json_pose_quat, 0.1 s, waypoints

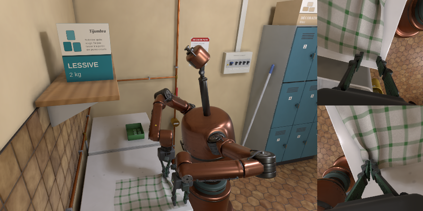R 466 256 25, 2 6 -100, 100 0 2, 2. L 448 463 32, 1 -6 -100, -100 0 -1, 47. Camera 734 1153 890, -22 -89 -39, -97 24 0
{"right": {"position": [0.466, 0.256, 0.025], "rotation": [0.015, -0.708, -0.706, -0.031], "gripper": 0.002}, "left": {"position": [0.448, 0.463, 0.032], "rotation": [0.018, 0.706, -0.707, 0.026], "gripper": 0.047}}

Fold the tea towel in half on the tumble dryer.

{"right": {"rotation": [0.010, -0.708, -0.705, -0.036], "gripper": 0.000}, "left": {"position": [0.456, 0.461, 0.031], "rotation": [0.017, 0.706, -0.708, 0.028]}}
